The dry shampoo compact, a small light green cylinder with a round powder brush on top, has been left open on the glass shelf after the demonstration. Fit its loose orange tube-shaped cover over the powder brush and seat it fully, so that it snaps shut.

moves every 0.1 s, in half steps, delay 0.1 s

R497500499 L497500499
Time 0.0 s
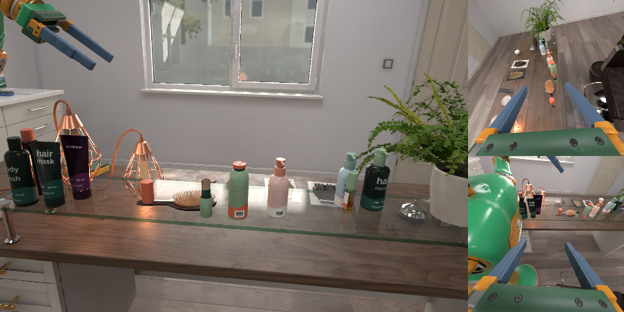C519 R400522304517555582598500480080e374530231 L435512407580560506498512401080e360512427

L499502498
L502508499496498501500
L507520502489494506500e511506503
L513534502484488509500e523510505
L521550500480484515500e533512506
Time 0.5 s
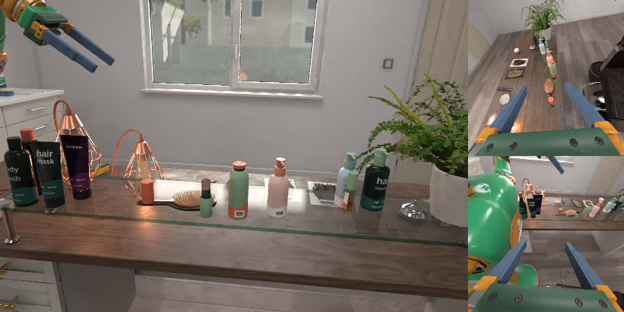C519 R399522304517555582598500480080e374530231 L436515407578563505501507400080e362513428

L524564497474480519500e535514506
L527576494473476521500e541514504
L526584488474472525500e549516503
L524594482477468526500e558516503
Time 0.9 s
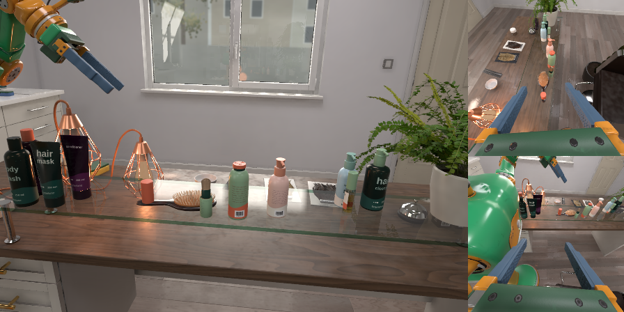C519 R400522304517555582598500480080e373530231 L442529406567574504516490402080e371516429

L520600477481464527500e560516496
L514600472488464527500e567516492
L508598472495464525500e569516485
Re499500498 L503594476502462520500e565506482
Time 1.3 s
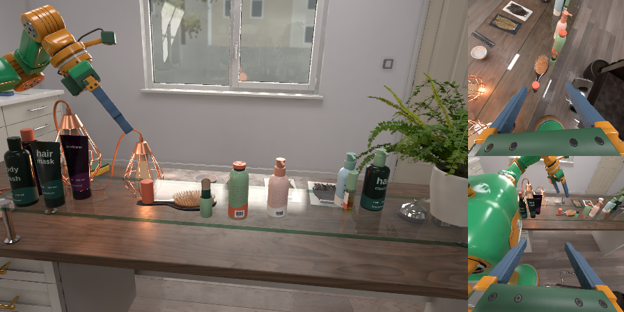C519 R400522304517555582598500480080e373530231 L446550402550586509543485411080e384519427

L498586480509462514500e562502476
Re502500499 L494576489518464509500e563496474
L494564495521468502500e556494472
R498500501 L495550506523472495500e551490467
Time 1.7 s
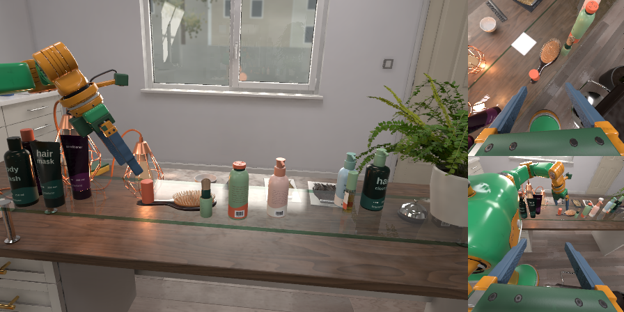C519 R400522304517555582598500480080e373530231 L446568398536589529566497425080e397519422

L495538512524474490500e544488472
L497524518525478486500e539486471
L500514521524484482500e531486473
L501508523521488481500e527486473
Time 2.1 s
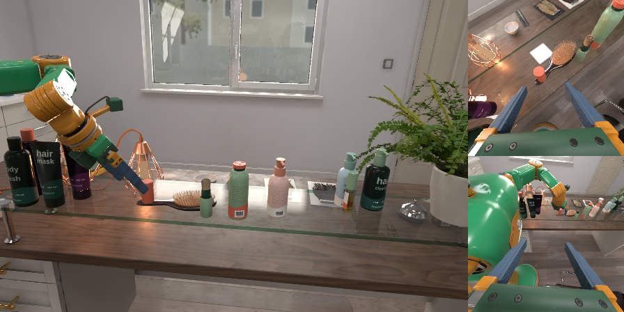C519 R400522304517555582598500480080e373530231 L446575401536578551579504438080e405517416

L502502520519490481500e523486480
L503498518516494484500e518488484
L502496514511496488500e511492488
L501496510506498492500e505496494
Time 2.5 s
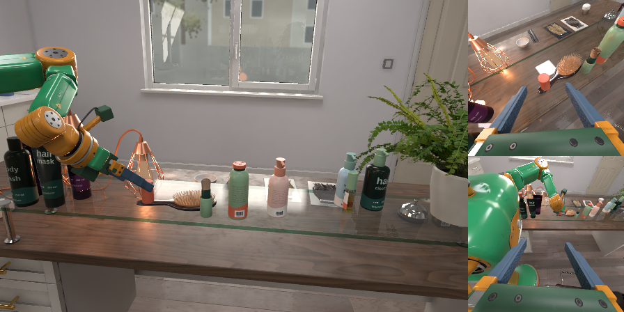C519 R400522304517555582598500480080e373530231 L447576406542565563583501444080e409514412

hold
hold
hold
hold
hold
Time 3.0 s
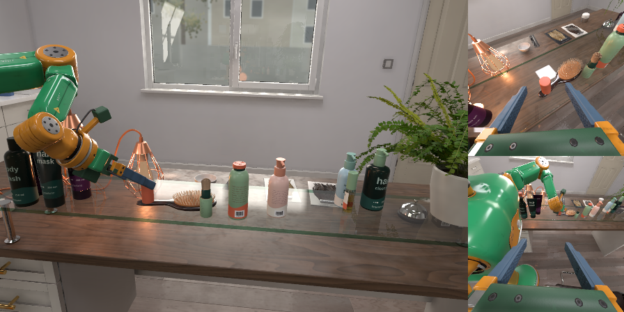C519 R400522304517555582598500480080e373530231 L448575406543563564583500444080e409514412

L496500499
hold
hold
L499502504500500500468
L507514517
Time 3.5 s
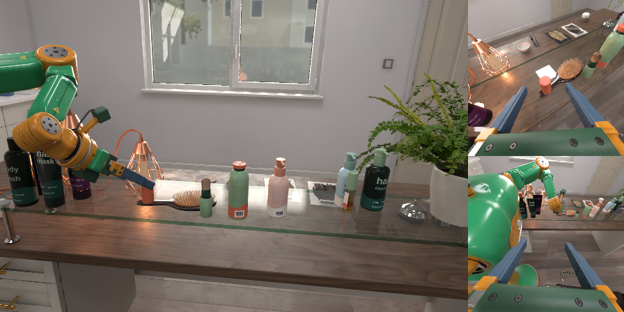C519 R400522304517555582598500480080e373530231 L447575407543563564583500444074e409514412

L515530529
L520538536e491524511
L520538538e488530514
L517532533e488534514
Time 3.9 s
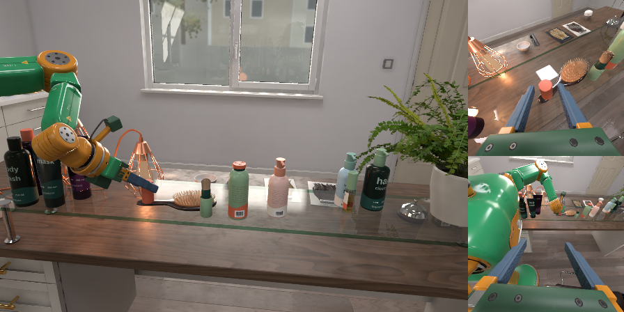C519 R400522304517555582598500480080e373530231 L451583413543563564583500445048e407519414

L512522524e490524509
L506510511e491514505
hold
L497500499502500499500
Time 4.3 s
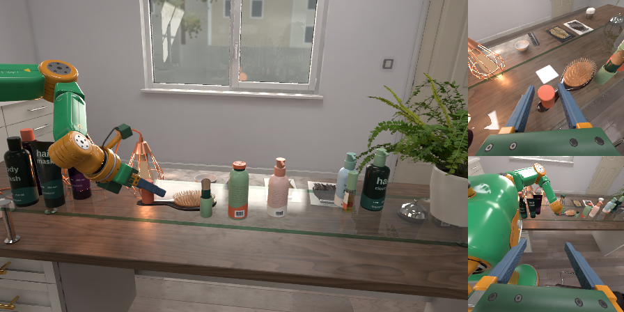C519 R400522304517555582598500480080e373530231 L453586416543564564583500444048e405522416

hold
hold
L498500501499500498460
L498500501499500498460
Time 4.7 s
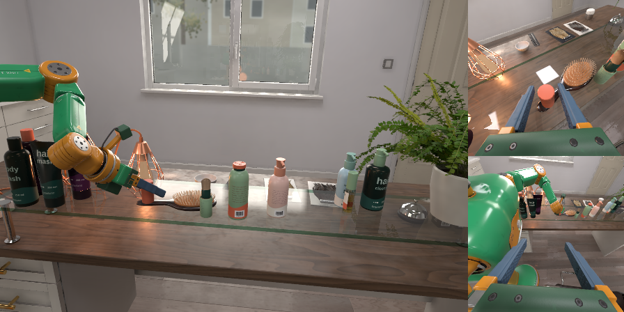C519 R400522304517555582598500480080e373530231 L453586416543563565583500445037e406522416

L498500501500500500463
hold
L498494501
L501476497
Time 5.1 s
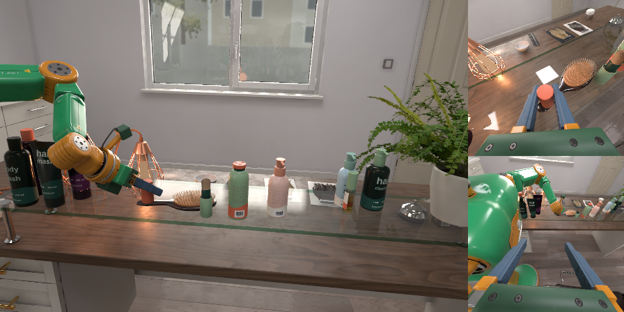C519 R400522304517555582598500480080e373530231 L453586416543563565583500444027e406522416

L508454498500502500500
L519442494500512500500
L531440490500522500500
L542442487502530499500
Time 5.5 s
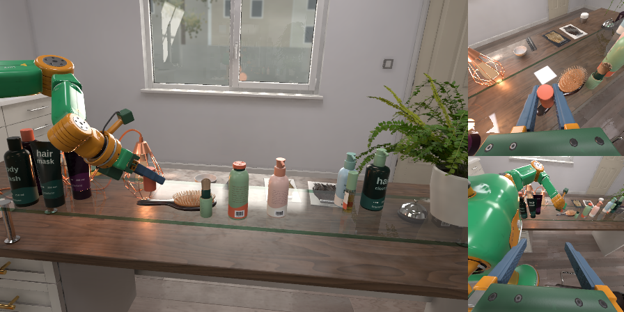C519 R400522304517555582598500480080e373530231 L458575415548564560578500438027e402518418

L550446486502534499500
L555452483501536497500
L559458481501538497500
L561466481501538497500
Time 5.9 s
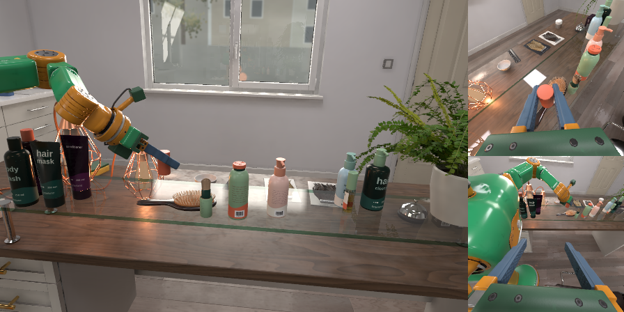C519 R400522304517555582598500480080e373530231 L469565411562563547560501420027e399515420

L560472479499538498500
L558480478500538500500
L554488479500538500500
L548498481499536498500
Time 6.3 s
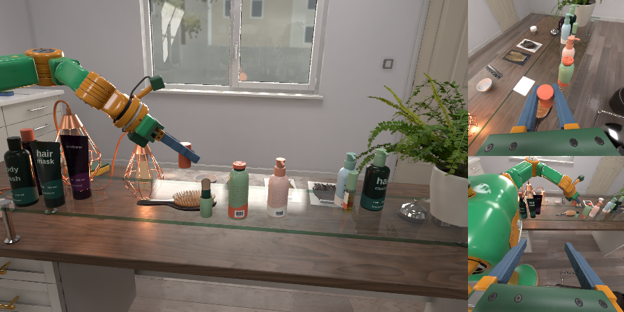C519 R400522304517555582598500480080e373530231 L482561407571564528537501407027e399514420

L543506484499530498500
L532512488499518498500
L522514491e515496489
L513512494
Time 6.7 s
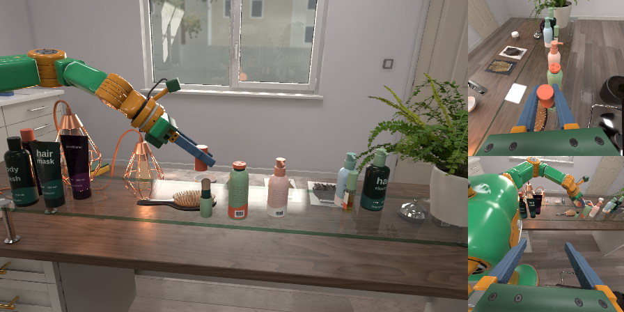C519 R400522304517555582598500480080e373530231 L490563404575563518523500403027e401515419

L505506496
hold
L498500501
hold
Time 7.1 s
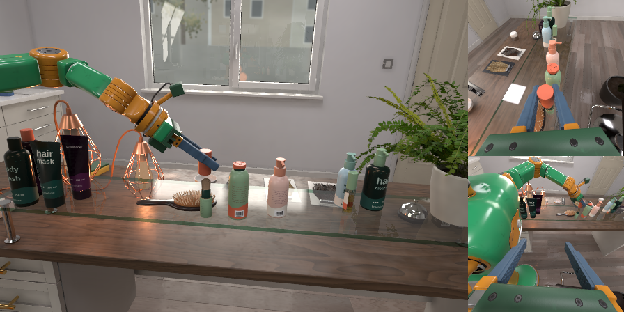C519 R400522304517555582598500480080e373530231 L491564404575563518523500403026e402514418

hold
L497500499
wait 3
L499502498
L501504497
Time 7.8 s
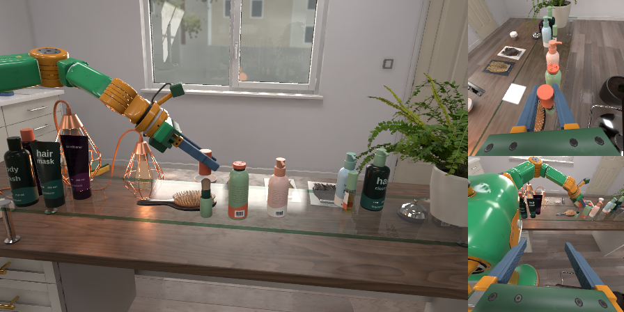C519 R400522304517555582598500480080e373530231 L491564404575563518523500403026e402515418

L501508496
L499508496
L499508498
L497508499
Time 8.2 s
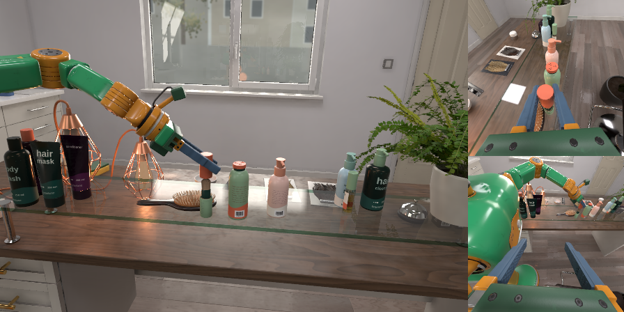C519 R400522304517555582598500480080e373530231 L492566404575563518523500403026e403515417

L497510499
L498510501
L498510501
L498508501
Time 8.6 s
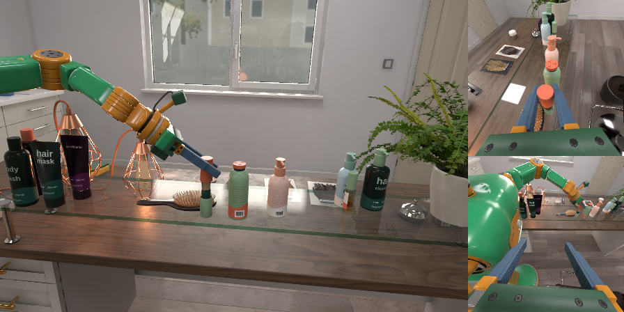C519 R400522304517555582598500480080e373530231 L492568404575563518523500403026e404516417

L497506499
hold
hold
hold
L496508501507502496500
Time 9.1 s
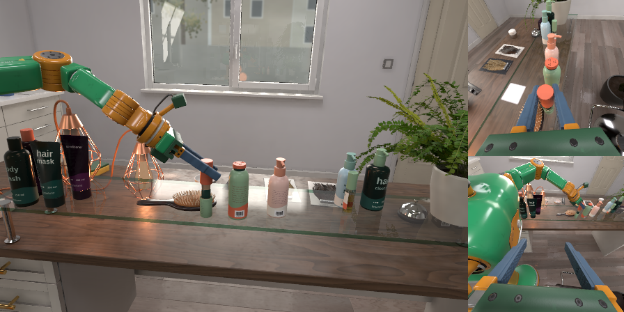C519 R400522304517555582598500480080e373530231 L492569403575563518523500403026e404516417

L496516499509502495500
L497522499503500503500
L500520500493500513500
L498512501487500504500
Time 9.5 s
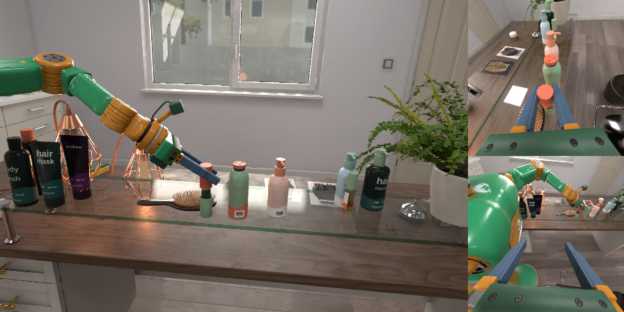C519 R400522304517555582598500480080e373530231 L492573403575563519523503403026e405517416

L495508504484500490500
L495506504499500484500
L498500501512500486500
L499498496516500499500
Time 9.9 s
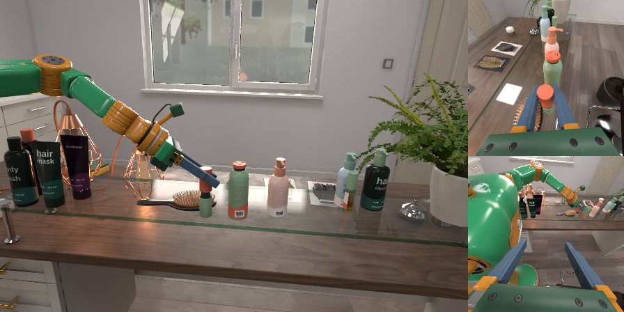C519 R400522305517555582598501480080e373530231 L491574404579559517523497403026e403520418

L499500496512498513500
L499506498501498510500
L497512499492500500500
L496518501491502497500
